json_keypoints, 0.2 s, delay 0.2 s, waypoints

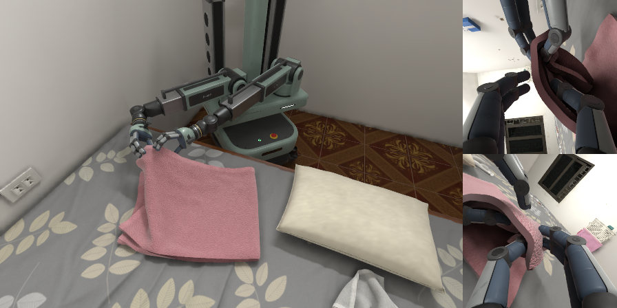R 388 -676 141, 100 -7 -4, -2 -72 69, 2, tips 0 -13 147, 12 5 147, -12 7 148. L 408 -616 146, 34 -94 -1, 16 7 -98, 30, tips 0 24 145, 12 -23 147, -12 -23 147. Camera 1068 -612 775, -63 28 -73, 39 92 1
{"right": {"points": [267.9, -668.0, 145.7, 387.8, -668.4, 133.7, 387.3, -684.0, 148.8], "thumb": [0.0, -12.8, 146.6], "index": [11.5, 5.4, 147.3], "middle": [-11.5, 6.6, 148.1]}, "left": {"points": [367.7, -503.3, 146.9, 412.5, -614.5, 120.8, 404.4, -618.0, 170.4], "thumb": [0.0, 24.5, 144.9], "index": [11.5, -22.9, 146.5], "middle": [-11.5, -23.1, 146.7]}}

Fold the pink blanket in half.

{"right": {"points": [267.4, -670.3, 143.7, 387.4, -668.3, 135.0, 386.8, -685.2, 145.6], "thumb": [0.0, 1.6, 140.4], "index": [11.5, -3.2, 143.4], "middle": [-11.5, -4.5, 143.3]}, "left": {"points": [368.1, -502.4, 147.2, 412.9, -613.5, 121.1, 405.0, -617.1, 170.1], "thumb": [0.0, 23.8, 145.5], "index": [11.5, -23.0, 146.5], "middle": [-11.5, -23.3, 146.6]}}
